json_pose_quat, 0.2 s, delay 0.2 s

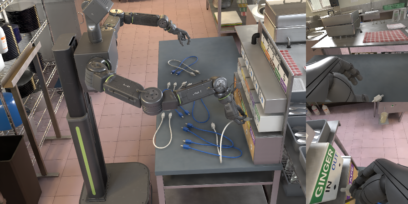R 727 -333 204, 70 30 -64, -16 -82 -56, 0, tips 9 35 103, 17 35 100, 5 56 107, -8 36 47, -18 35 43. L 511 487 201, 25 -44 -86, -87 -49 0, 27, tips 13 -19 105, 20 -59 105, 5 -59 105, -8 -34 56, -18 -33 50. Base. Camera 427 -1631 1178, -6 83 -55, 100 2 -9
{"right": {"position": [0.727, -0.333, 0.204], "rotation": [0.241, -0.888, 0.184, -0.347], "gripper": 0.000, "thumb": [0.009, 0.035, 0.103], "index": [0.017, 0.035, 0.100], "middle": [0.005, 0.056, 0.107], "ring": [-0.008, 0.036, 0.047], "little": [-0.018, 0.035, 0.043]}, "left": {"position": [0.511, 0.487, 0.201], "rotation": [0.132, 0.833, -0.488, 0.224], "gripper": 0.027, "thumb": [0.013, -0.019, 0.105], "index": [0.020, -0.059, 0.105], "middle": [0.005, -0.059, 0.105], "ring": [-0.008, -0.034, 0.056], "little": [-0.018, -0.033, 0.050]}, "base": [0.000, 0.000, 0.000]}

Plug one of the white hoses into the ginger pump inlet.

{"right": {"position": [0.730, -0.333, 0.206], "rotation": [0.242, -0.860, 0.222, -0.391], "thumb": [0.021, 0.060, 0.090], "index": [0.016, 0.031, 0.098], "middle": [0.003, 0.026, 0.089], "ring": [-0.009, 0.036, 0.047]}, "left": {"position": [0.511, 0.487, 0.202], "middle": [0.005, -0.058, 0.105], "ring": [-0.009, -0.034, 0.056], "little": [-0.017, -0.033, 0.050]}}
